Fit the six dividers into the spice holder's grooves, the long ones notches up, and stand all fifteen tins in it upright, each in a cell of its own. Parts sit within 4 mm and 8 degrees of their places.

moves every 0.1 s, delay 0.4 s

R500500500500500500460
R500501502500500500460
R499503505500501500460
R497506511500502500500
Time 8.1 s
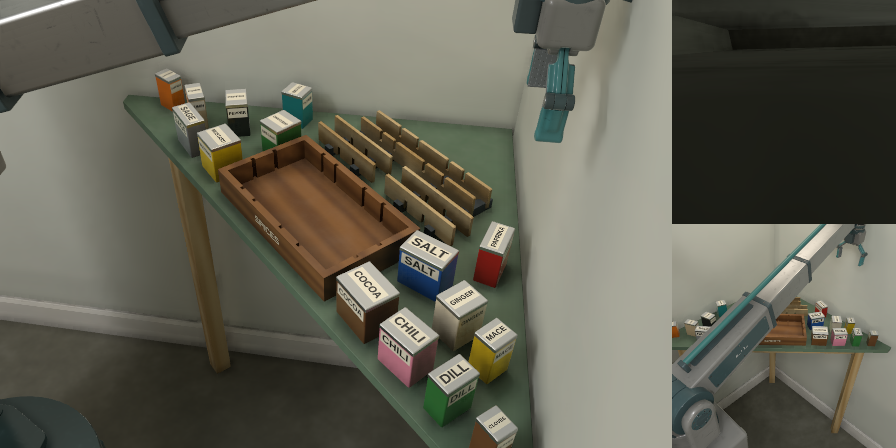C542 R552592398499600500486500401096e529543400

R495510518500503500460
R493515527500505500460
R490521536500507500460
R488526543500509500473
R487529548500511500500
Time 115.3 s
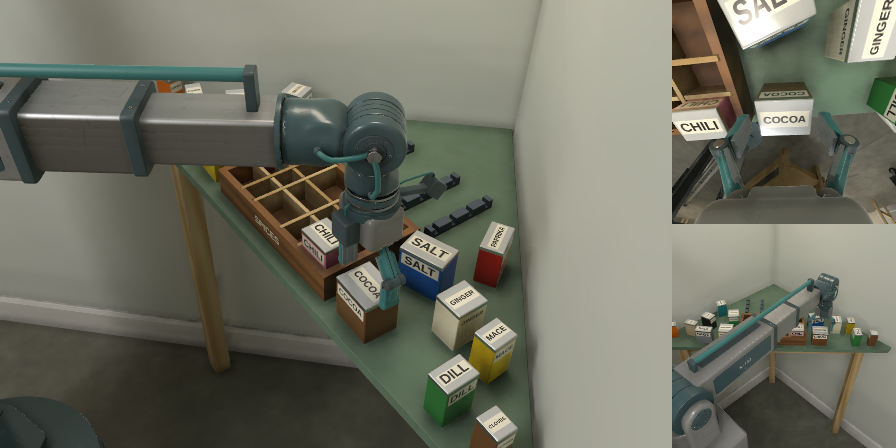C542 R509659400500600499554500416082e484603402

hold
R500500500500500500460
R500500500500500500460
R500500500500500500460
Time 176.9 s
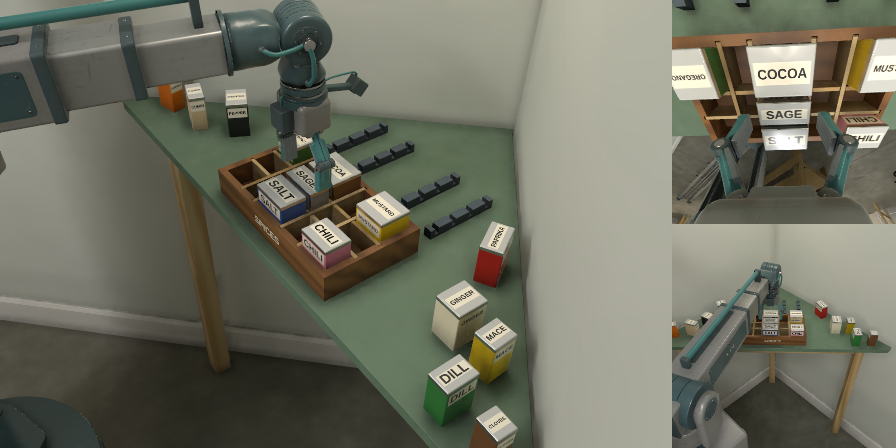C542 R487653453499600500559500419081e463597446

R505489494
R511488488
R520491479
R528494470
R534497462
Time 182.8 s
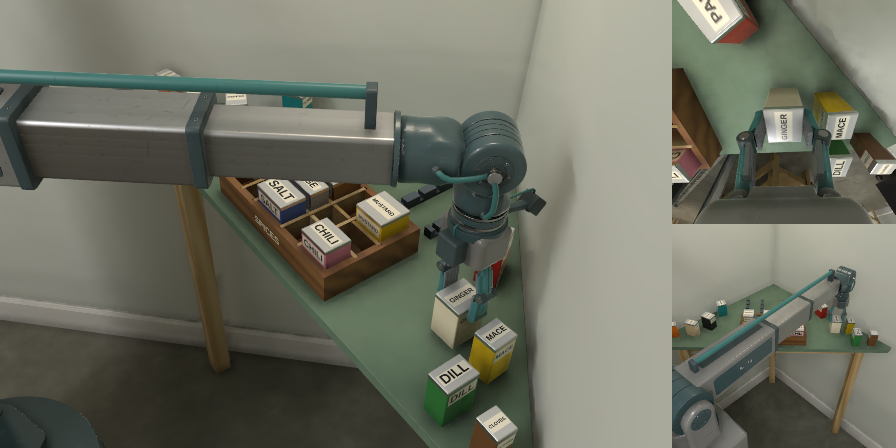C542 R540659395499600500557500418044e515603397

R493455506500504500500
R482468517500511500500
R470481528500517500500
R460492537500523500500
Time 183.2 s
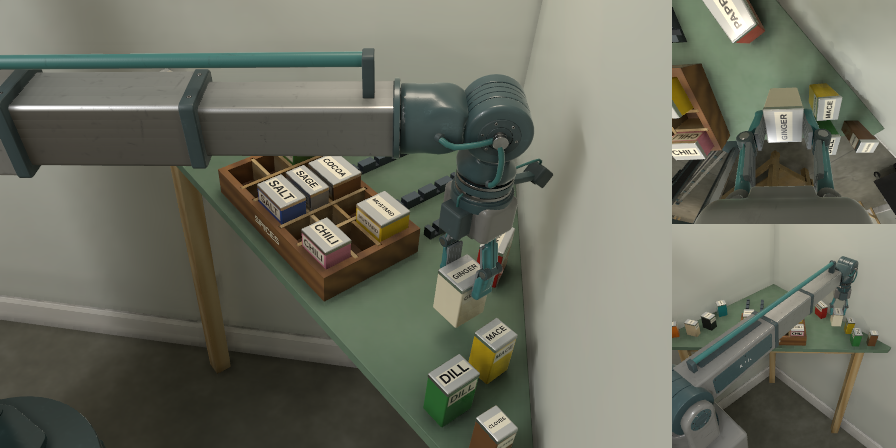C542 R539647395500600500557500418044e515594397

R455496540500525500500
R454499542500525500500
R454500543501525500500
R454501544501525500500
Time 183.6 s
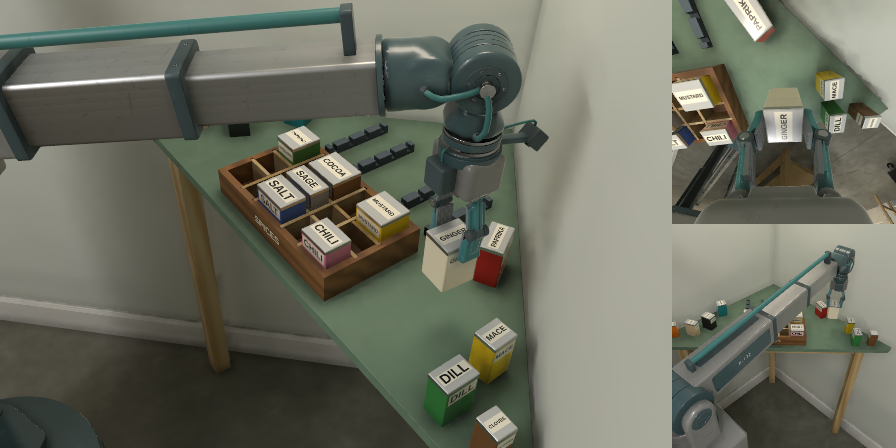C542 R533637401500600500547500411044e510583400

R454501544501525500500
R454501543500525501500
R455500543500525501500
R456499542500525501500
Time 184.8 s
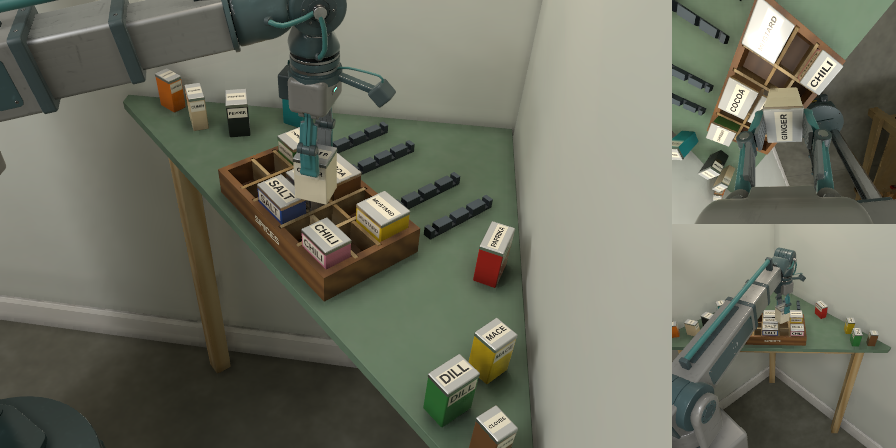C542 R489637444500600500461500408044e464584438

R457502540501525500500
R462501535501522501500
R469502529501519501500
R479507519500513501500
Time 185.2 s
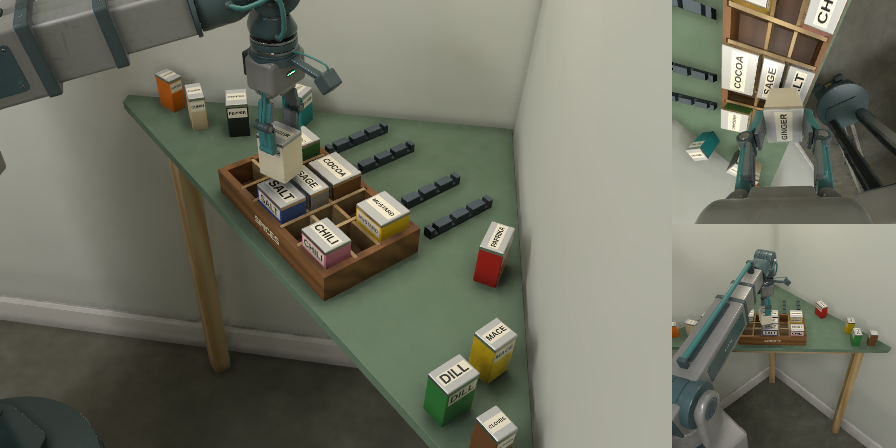C542 R476637455500600500439500421044e454584446

R488514512
R495520506500503500500
R498522504
R500520502
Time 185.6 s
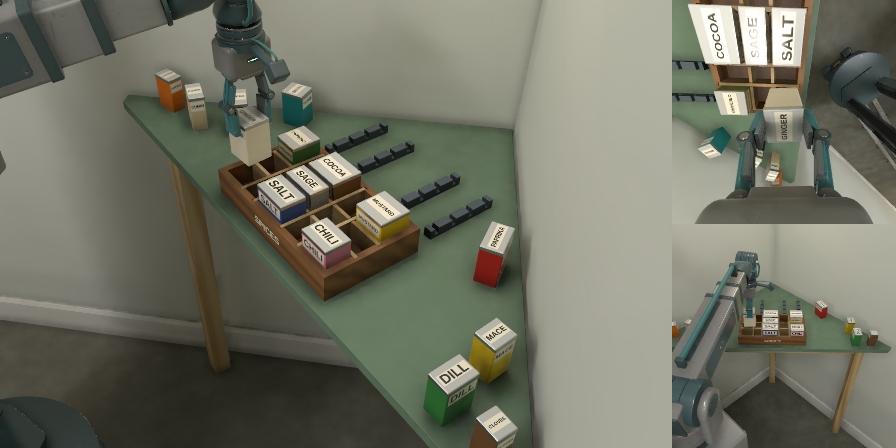C542 R464637466500600500422500438044e443585455

R500516501
R501510500
hold
hold
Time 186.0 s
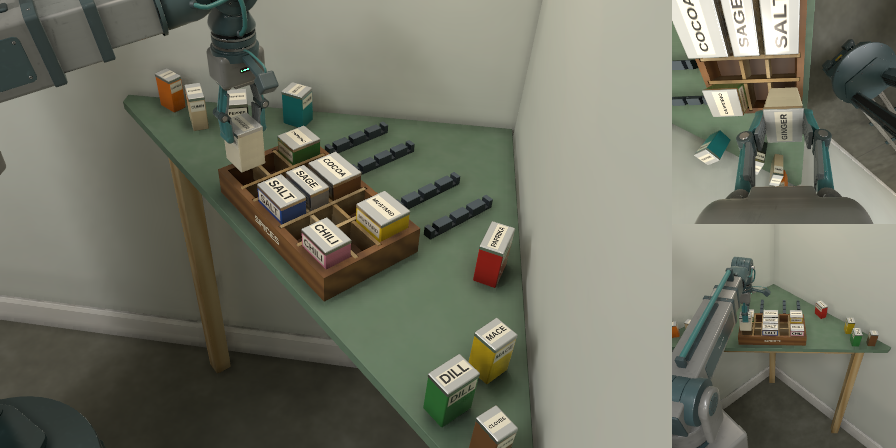C542 R462644468500600500419500441044e440589458

hold
hold
hold
hold
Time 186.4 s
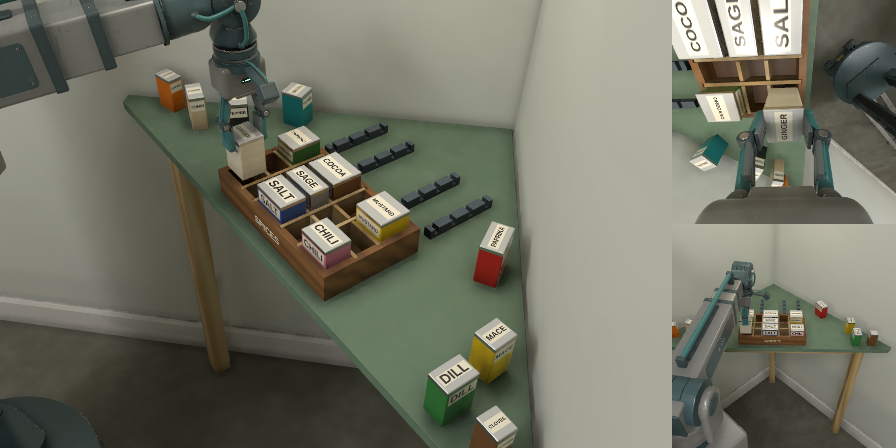C542 R463647468500600500419500441044e440593458

R499500499
R499502498
R499503497
R500503497
R500503498
R500503499
R500504500
hold
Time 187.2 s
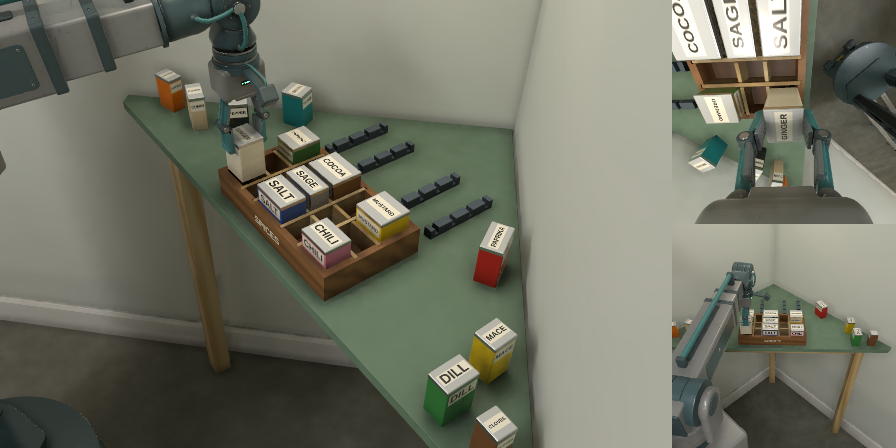C542 R462648468500600500419500441044e440593457

R500502500
R500501500
hold
hold
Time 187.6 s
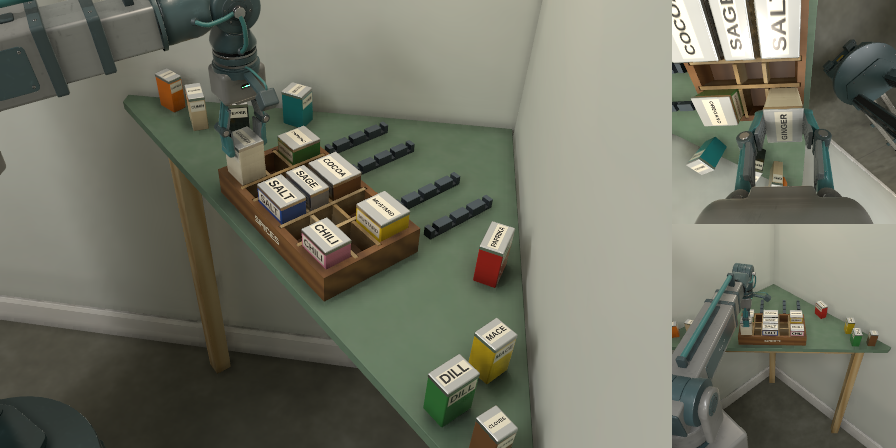C542 R462649467500600500419500441044e440594457

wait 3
R500504500
R501508500
R501514500
R501517500
R501519500
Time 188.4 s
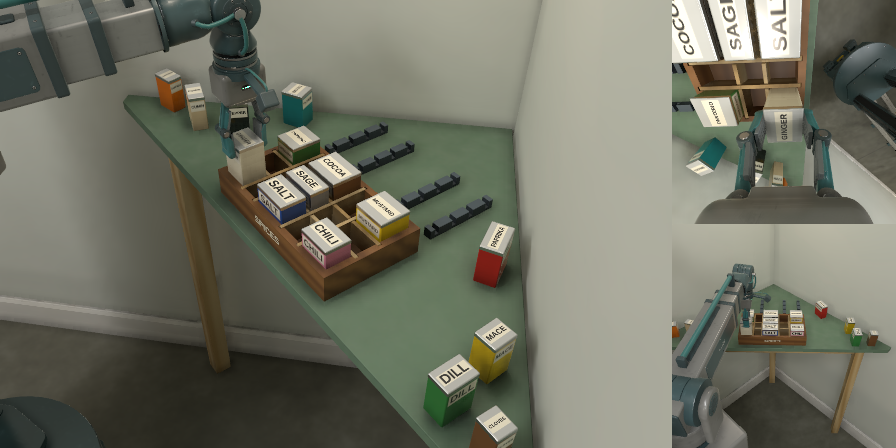C542 R462649468500600500419500441044e440594457

R500517500
R500514500
R499510500
hold
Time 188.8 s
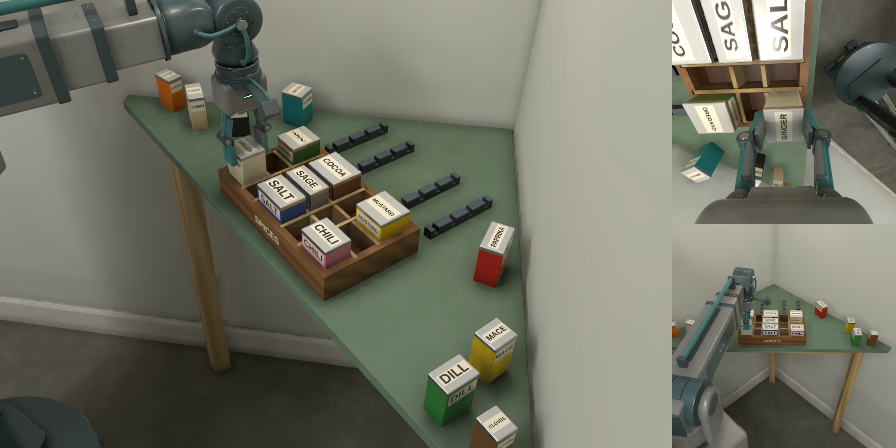C542 R463654468500600500419500441044e440597457

hold
R500501500
hold
hold
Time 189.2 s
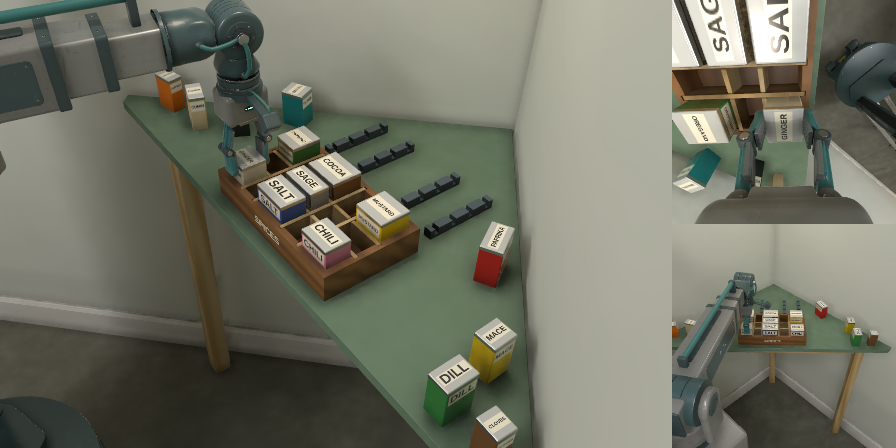C542 R463658468500600500419500441044e440602457

hold
hold
R500501500500500500523
hold
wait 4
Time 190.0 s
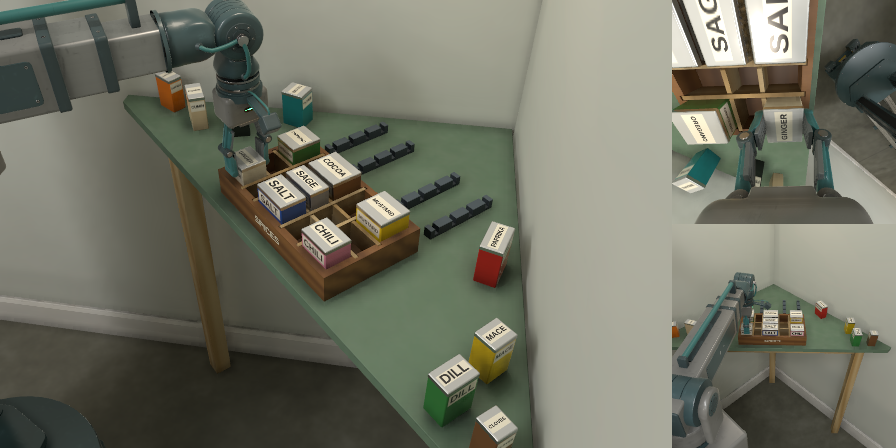C542 R463659467500600500419500441046e440602457

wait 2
R500497500
R499492500
R499483500
R498476502
R496473507500496500500
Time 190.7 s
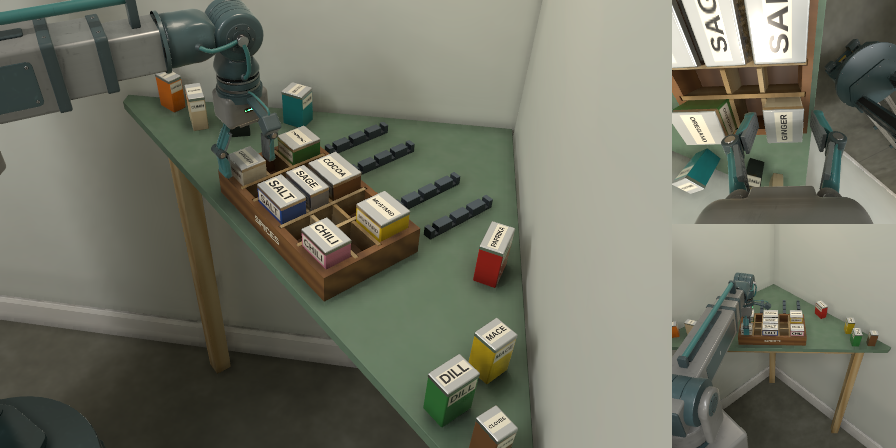C542 R463659467500600500419500441067e440602457

R492476513500492500500
R487484522500486500500
R483493530500481500500
R481498535500478500500
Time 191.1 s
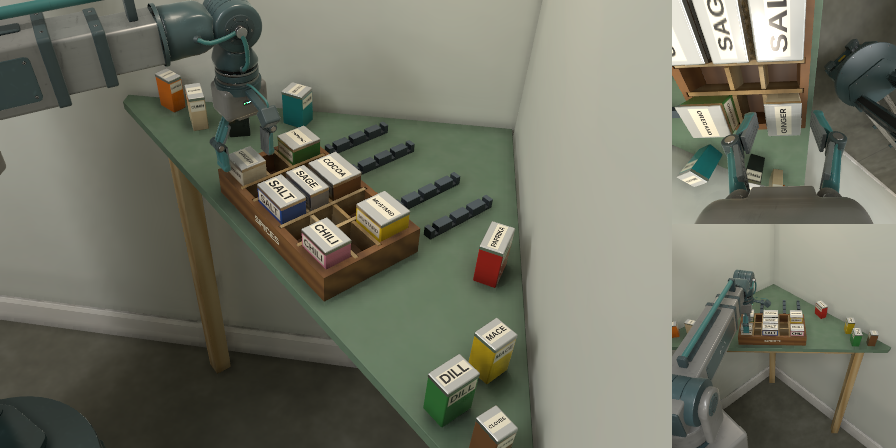C542 R462654468500600500419500441067e440599457

R480500537500476500500
R480500537500476500500
R479499538500476500500
R479499539500476501500
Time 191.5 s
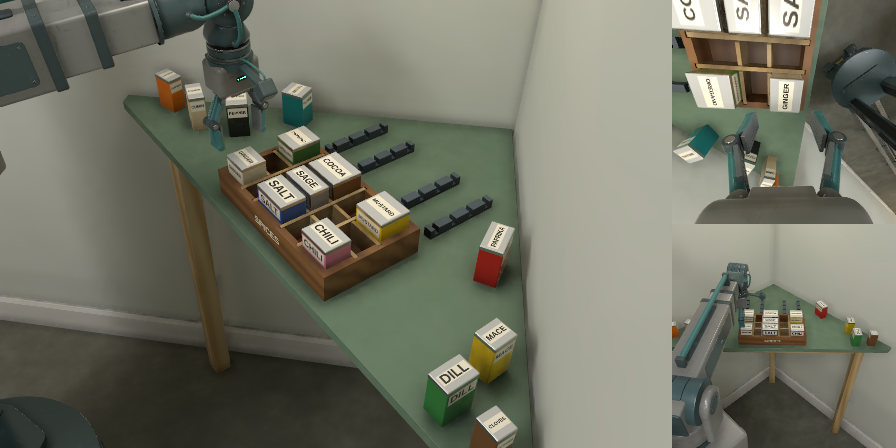C542 R459648473500600500427500431067e437594462

R479500539500476501500
R479501538500476501500
R479501538501477500500
R478500538501476500500
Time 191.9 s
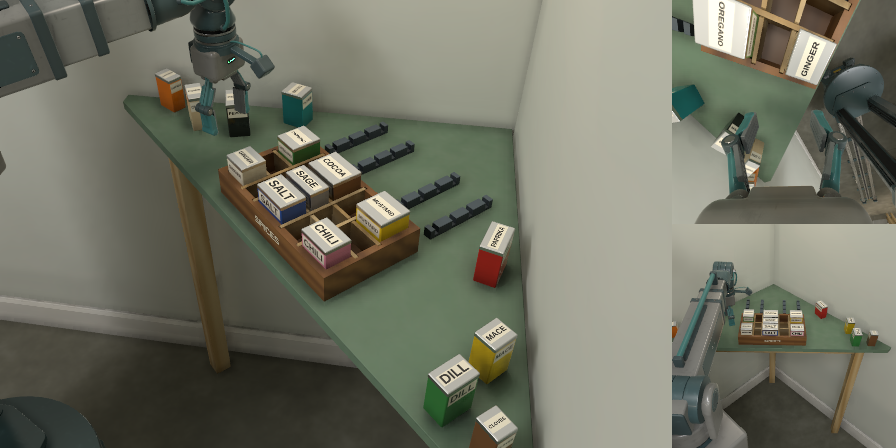C542 R451648487500600500451500413067e430593474

R479500538501476500500
R480500538500476500500
R480500538500477500500
R480499538500477500500
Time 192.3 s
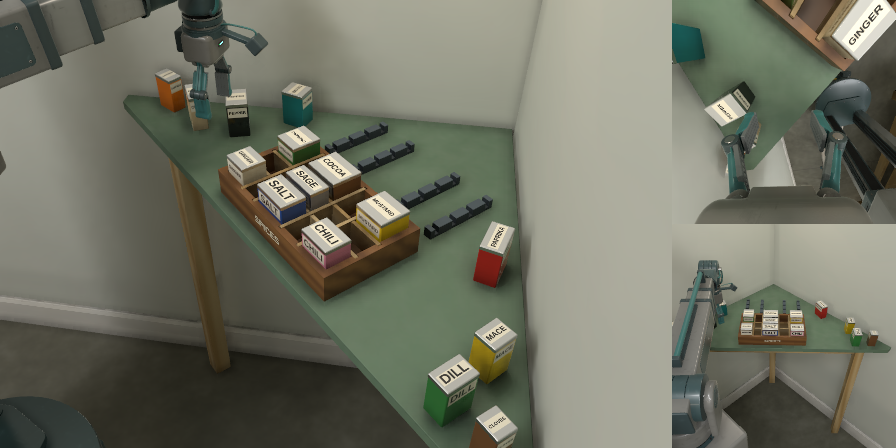C542 R445648498500600499473499404067e426594482

R480499537500477501500
R481499533500479501500
R484501528500482501500
R489507520501487500500
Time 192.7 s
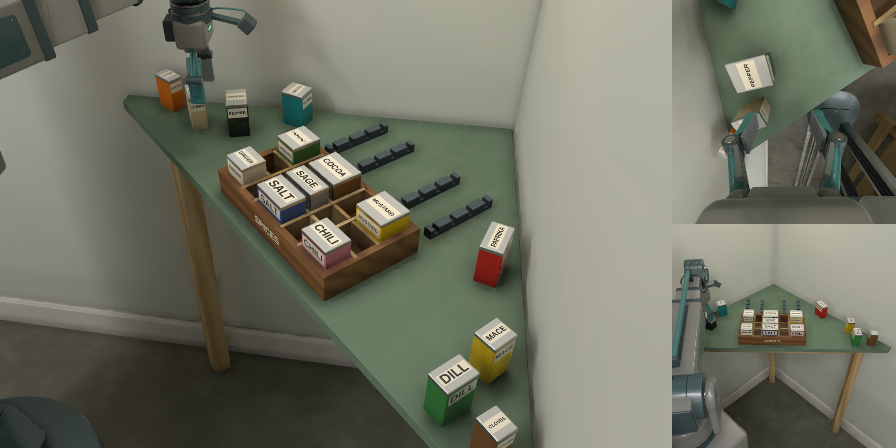C542 R439648510500600500499500400067e421593493

R493513514501492500500
R497516507
R499515503
R500510500
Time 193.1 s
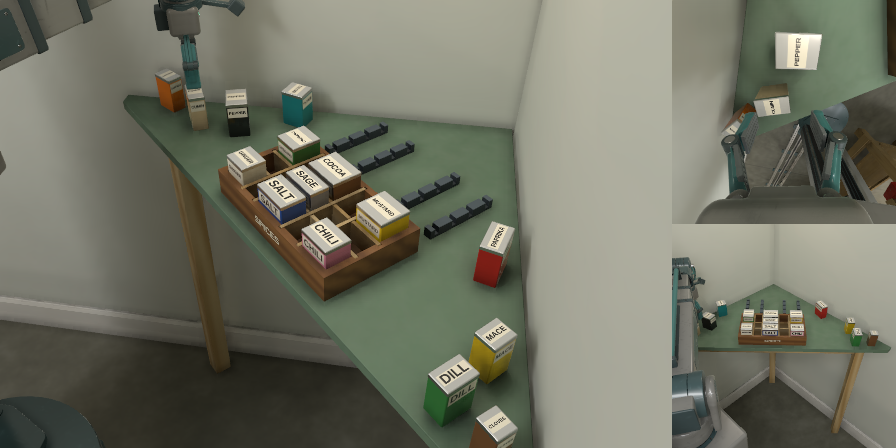C542 R432648521500600499523499403067e416593503

hold
hold
hold
hold
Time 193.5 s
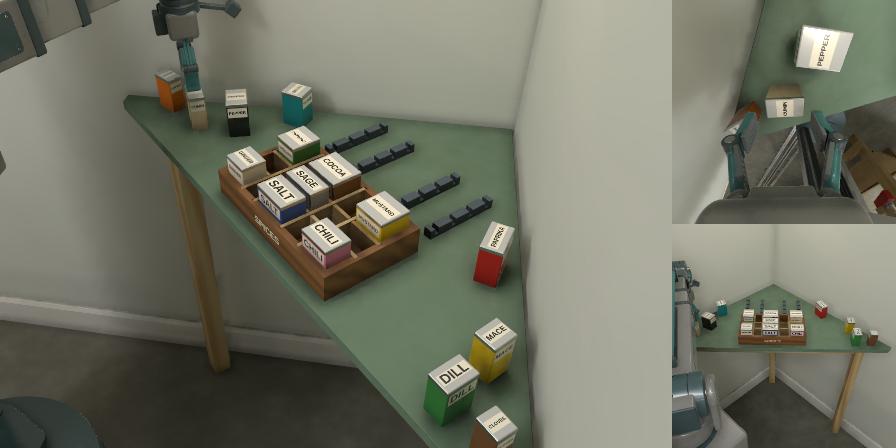C542 R431652525500600500530500405067e415597505

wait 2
R502503500
R503507500
R503513500
R502517500
R501518500
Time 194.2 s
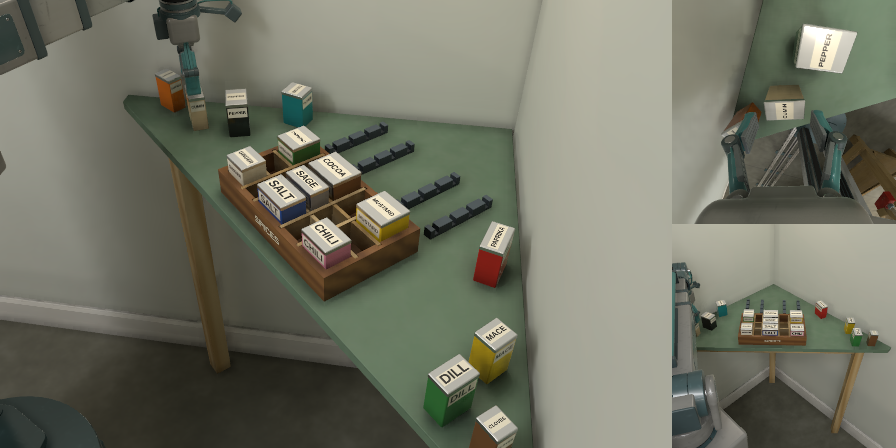C542 R431654525500600500530500405067e415598505

R501515500
R501510500
hold
hold
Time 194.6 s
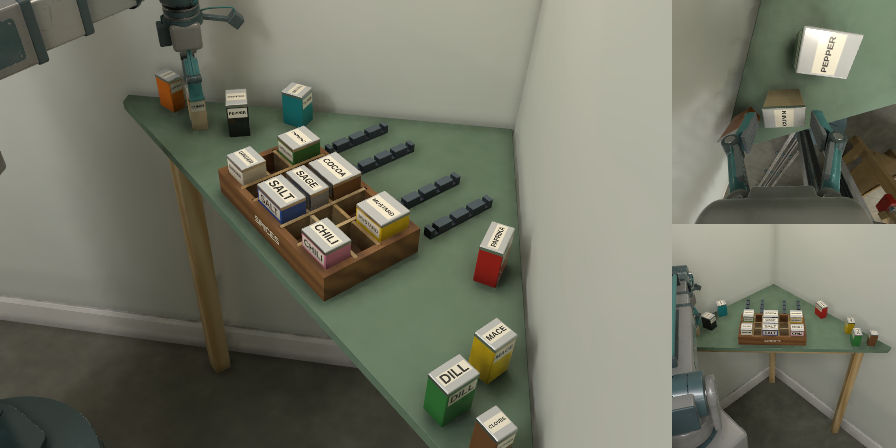C542 R431658525500600500530500405067e416601505

hold
hold
R500500500500500500460
R500500500500500500460
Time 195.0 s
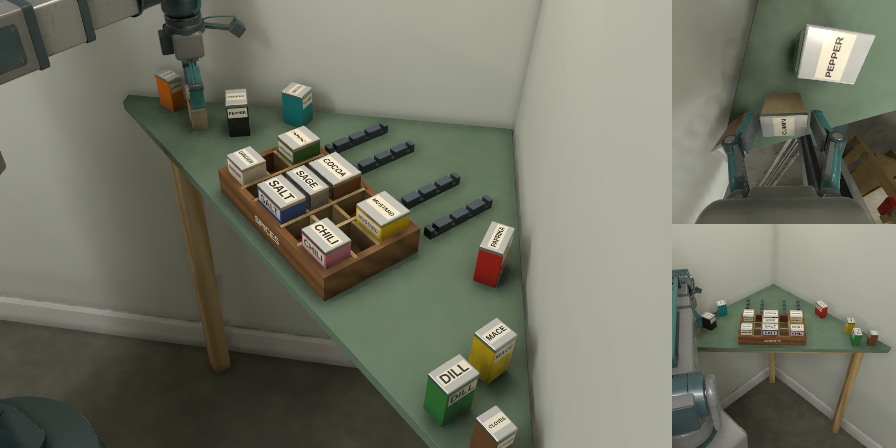C542 R432661525500600500530500405067e416604505

R500500500500500500460
R500500500500500500460
R500500500500500500460
R500500500500500500490
R500500500500500500490
R500500500500500500490
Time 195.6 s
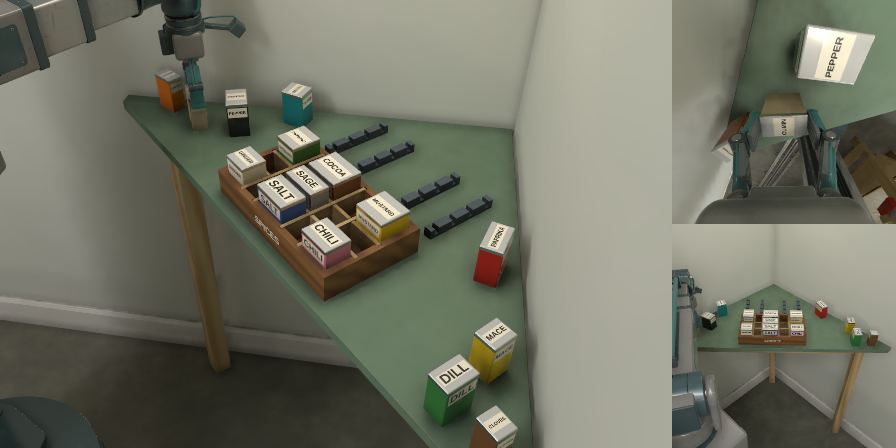C542 R432661525500600500530500405055e416604505

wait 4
R500496500
R501491500
R500482500
R500473499
R500463499
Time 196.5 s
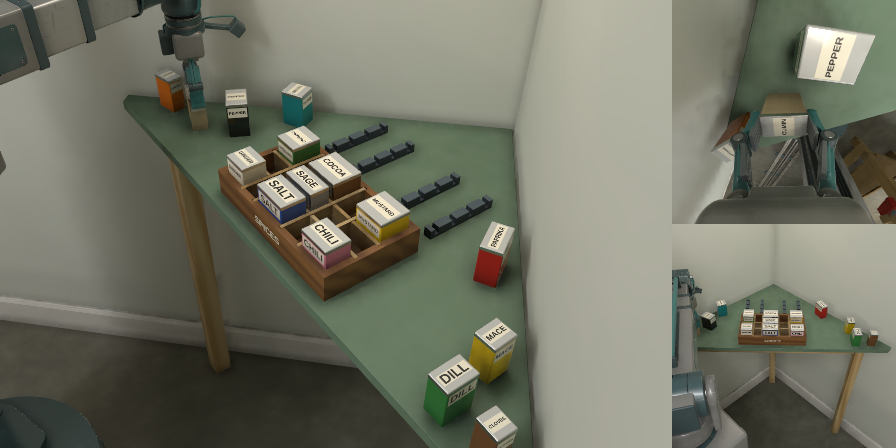C542 R432661525500600500530500405054e416604505

R501456498
R504453497500501500500
R509456493500504500500
R519469484500511500500
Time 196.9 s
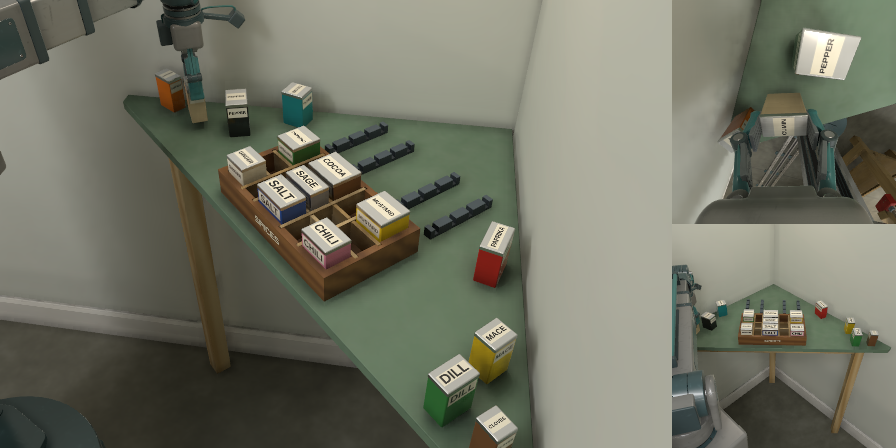C542 R432655524500600500530500405054e416600505

R529483475500517500500
R535495468500522500500
R537499464499524500500
R538499464499525500500
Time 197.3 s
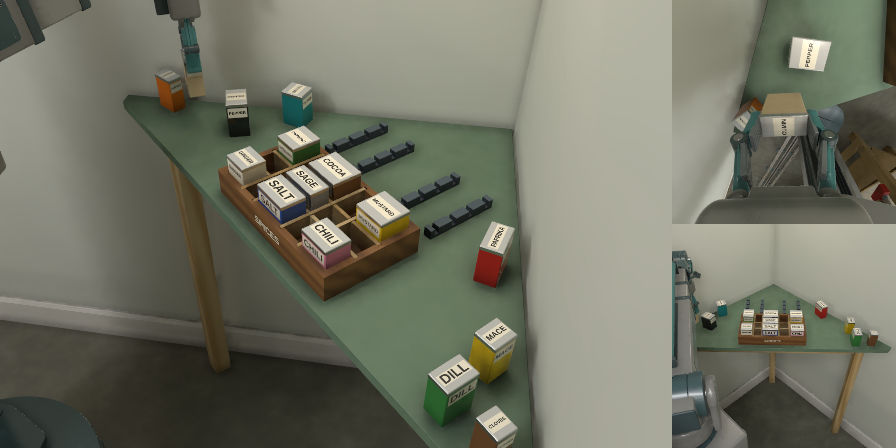C542 R433640523500600500528500404054e417588504

R539499465499525500500
R541500466500525500500
R541501465500525500500
R540501464500525500500
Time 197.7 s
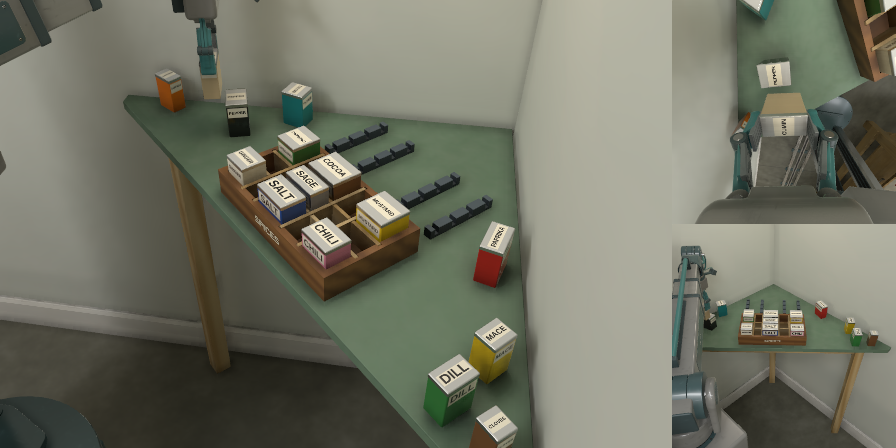C542 R444638513499600500504500400054e425585497

R539501463500525499500
R539501464499525499500
R539502464499525499500
R539501465499525500500
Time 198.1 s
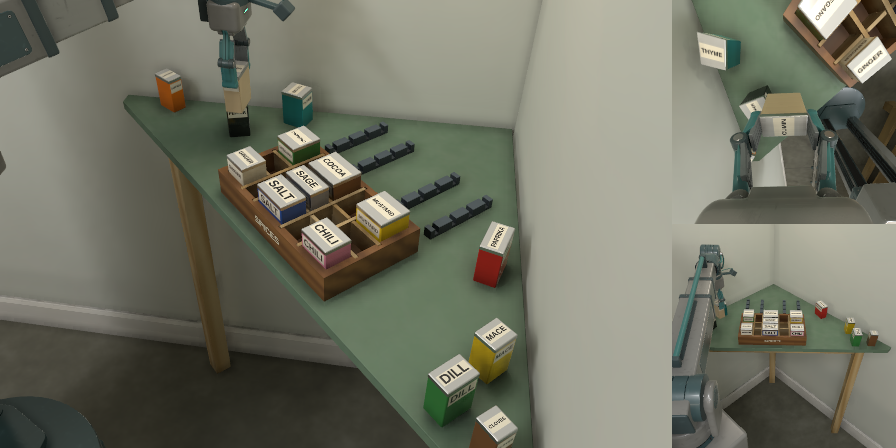C542 R459638500499600500473500404054e440585485

R539500465500525500500
R538499465500524500500
R537499466500524500500
R534499470500521499500
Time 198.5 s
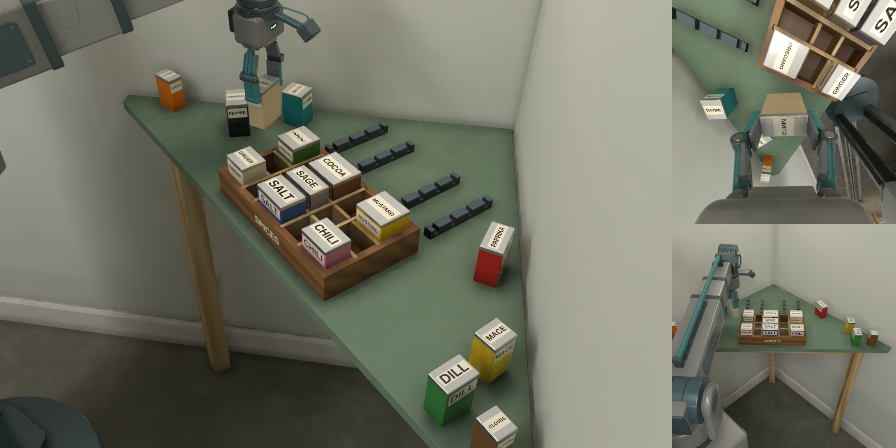C542 R470638490499600500450500413054e448585479

R529501475500518499500
R521506482500512499500
R513512489499507500500
R507518494
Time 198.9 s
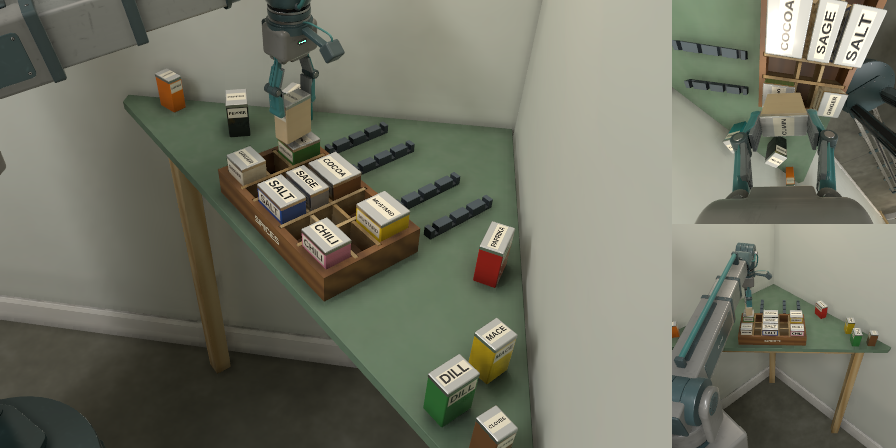C542 R483638479499600501428500430054e459585469

R502521497
R500519499
R499515499
R499509500
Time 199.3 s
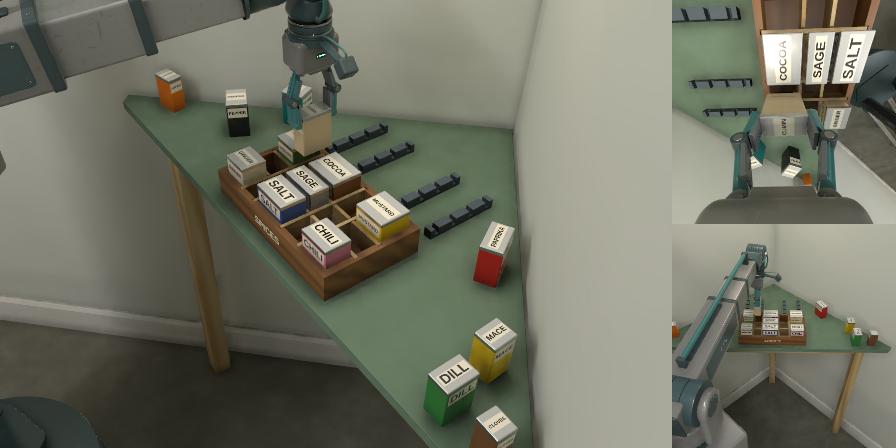C542 R490640473500600500419500441054e466586464

hold
R500501500
hold
hold
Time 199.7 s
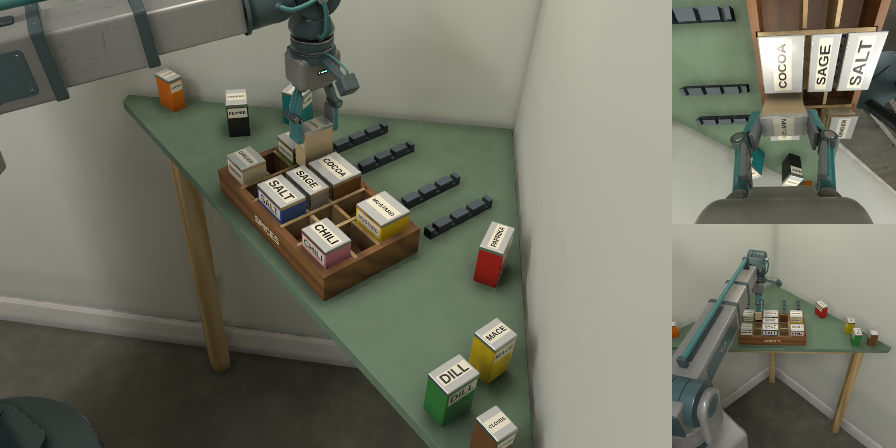C542 R490646473500600500419500441054e467591463

R500500500
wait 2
R500501500
R500502500
R500504500
R500504501
R501504500
R501504500
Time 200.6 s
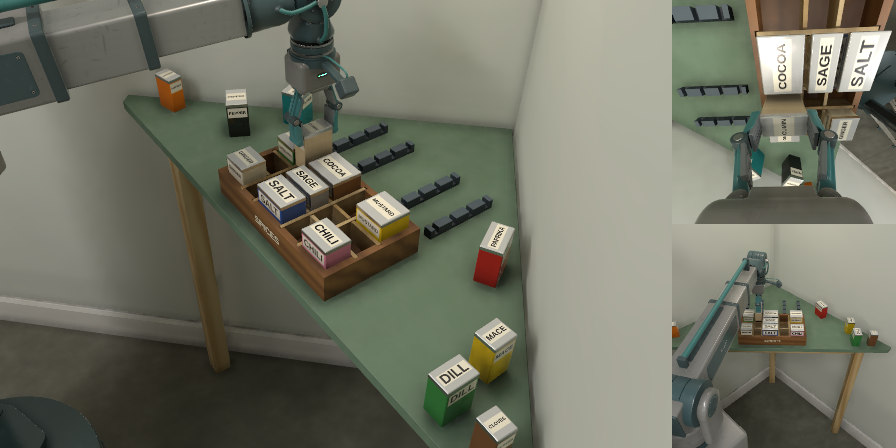C542 R490647473500600500419500441054e467592463

R501504500
R500504500
R500503500
hold
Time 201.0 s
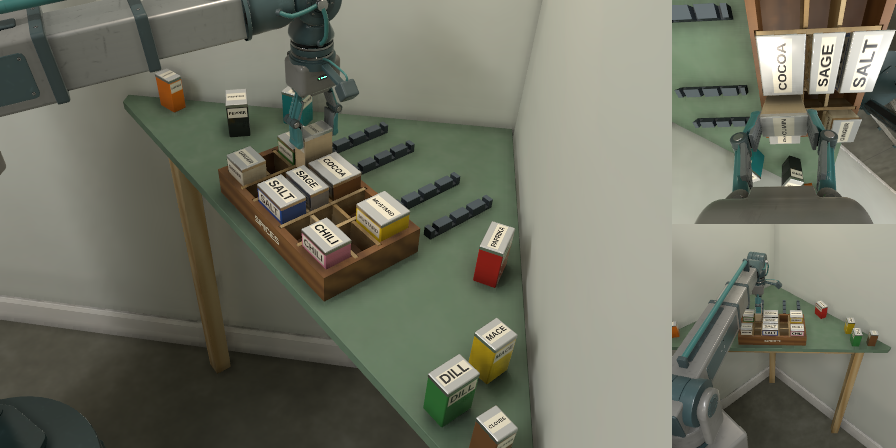C542 R490648473500600500419500441054e467593463

hold
hold
hold
hold
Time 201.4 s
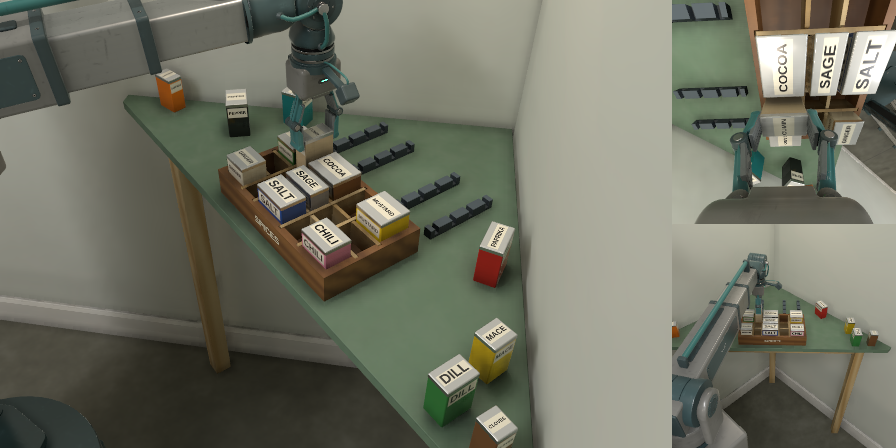C542 R490650473500600500419500441054e467595463

hold
R500503500
R500507500
R500513500
R500517500
R500518500
R500517500
R499513501
